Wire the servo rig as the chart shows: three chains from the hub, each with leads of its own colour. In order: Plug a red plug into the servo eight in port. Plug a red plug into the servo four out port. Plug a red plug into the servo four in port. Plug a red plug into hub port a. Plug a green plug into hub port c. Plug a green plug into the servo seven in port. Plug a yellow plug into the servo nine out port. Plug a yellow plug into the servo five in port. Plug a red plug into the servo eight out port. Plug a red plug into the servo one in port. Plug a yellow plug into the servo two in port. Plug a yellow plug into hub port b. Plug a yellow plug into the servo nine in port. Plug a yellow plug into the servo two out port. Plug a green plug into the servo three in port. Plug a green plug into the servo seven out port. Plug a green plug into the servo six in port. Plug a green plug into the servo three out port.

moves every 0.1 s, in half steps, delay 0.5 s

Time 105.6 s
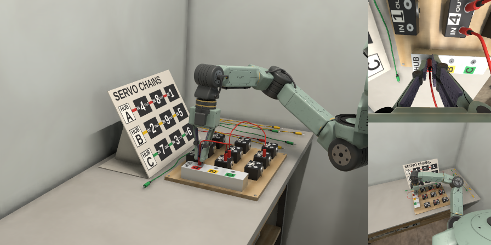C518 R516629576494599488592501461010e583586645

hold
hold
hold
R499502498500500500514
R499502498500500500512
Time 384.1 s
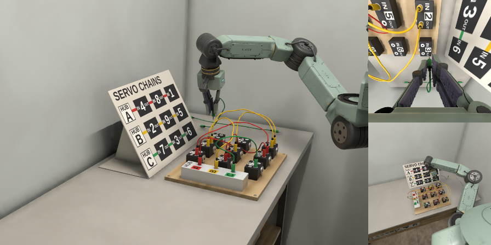C518 R527614640512595529409499541010e604563655

R520508491
R507502497
hold
hold
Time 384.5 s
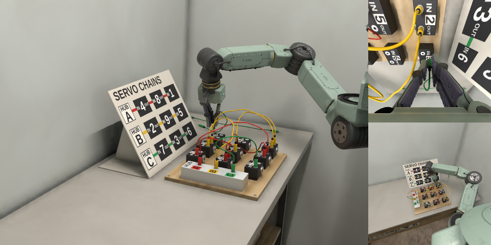C518 R529622639511595529409498541010e606566657

R499502503
R499504503
R499504503
R500506500
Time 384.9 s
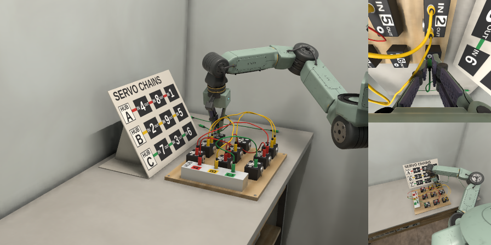C518 R534625638511595529409498541010e608566658

R500508500
R500508500
R500510500
R498512501
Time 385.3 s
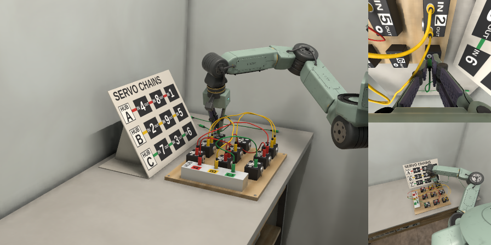C518 R533625638511595529409498541010e608566658

R498508501
hold
hold
R499508503
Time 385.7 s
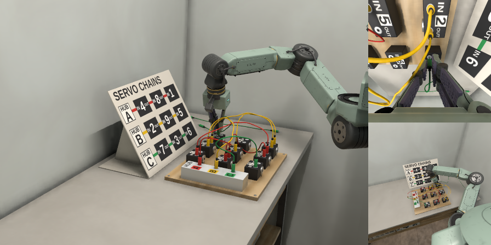C518 R533627638511595529409498541010e608567659

R501512502
R501516502
R501518502
R498520501
R498518501
